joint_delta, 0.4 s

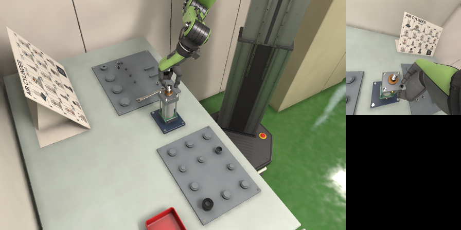R joints -6 29 120 -102 88, 398 -346 158, 12 16 -98, 20 -97 -13, 10, tips 15 29 124, 15 64 125, 7 44 74, -10 40 66. Torso joints 901. Base. Camera 1123 -170 881, -62 -14 -77, -26 97 3

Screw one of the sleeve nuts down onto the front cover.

R503499498502488496t500504500i500498500m500500500r500500500 B500500500
